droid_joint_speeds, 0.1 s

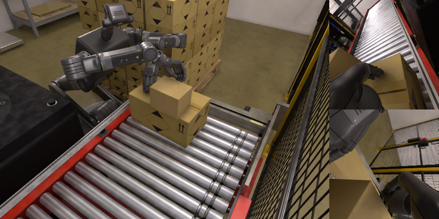R joints 148 35 -107 91 114 -45 -46, 662 -67 911, 59 -4 -81, 4 100 -2, 0, tips 14 66 113, 21 47 122, 5 45 124, -12 53 119, -28 49 109. L joints 114 23 -70 112 87 -72 18, 473 -57 812, 1 -2 -100, -31 95 -2, 96, tips 16 8 123, 21 -106 124, 4 -106 126, -13 -107 122, -28 -104 102. Torso joints 55. Camera 1090 -884 1548, -39 63 -66, 84 54 1

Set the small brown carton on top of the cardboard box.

[0.02, -0.02, 0.03, -0.05, 0.04, -0.05, -0.03, 1.00, 0.000, 0.000, 0.000, 0.000, 0.000, 0.000, 0.000, 0.000, 0.000, 0.000, 0.000, 0.000, 0.000, 0.000, 0.000, 0.00, 0.00, 0.00, -0.01, 0.00, 0.00, 0.00, 0.00, 0.000, 0.000, 0.000, 0.000, 0.000, 0.000, 0.000, 0.000, 0.000, 0.000, 0.000, 0.000, 0.000, 0.000, 0.000, 0.000]
